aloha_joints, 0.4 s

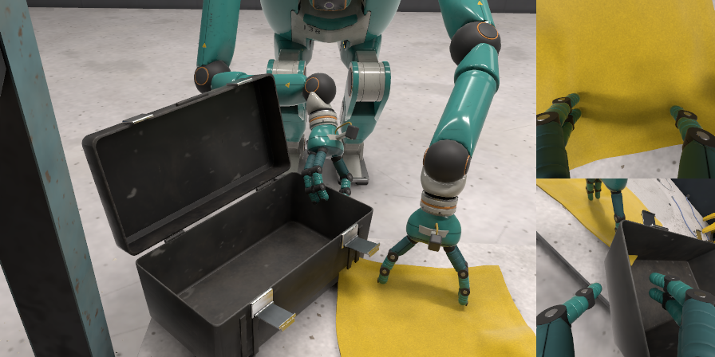R joints 66 23 -43 102 -11 -73 102, 603 7 283, 71 14 -69, 59 -66 47, 65, tips 0 -42 146, 12 40 146, -12 40 146. L joints 101 33 -58 36 -118 56 -79, 763 171 205, 23 -6 -97, -26 -97 0, 124, tips 0 71 146, 12 -70 147, -12 -70 147. Torso joints 31. Camera 1457 -48 846, -85 -7 -52, -8 100 -1
[1.768, 0.580, -1.004, 0.634, -2.066, 0.976, -1.377, 0.98, 0.000, 0.071, 0.146, 0.012, -0.070, 0.147, -0.012, -0.070, 0.147, 1.150, 0.396, -0.758, 1.787, -0.200, -1.267, 1.787, 0.51, 0.000, -0.042, 0.146, 0.012, 0.040, 0.146, -0.012, 0.040, 0.146, 0.031]

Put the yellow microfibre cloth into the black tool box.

[1.773, 0.559, -1.003, 0.588, -2.060, 0.960, -1.401, 0.98, 0.000, 0.071, 0.145, 0.012, -0.071, 0.146, -0.012, -0.071, 0.146, 1.147, 0.397, -0.758, 1.784, -0.201, -1.261, 1.787, 0.43, 0.000, -0.036, 0.146, 0.012, 0.034, 0.146, -0.012, 0.034, 0.146, 0.031]
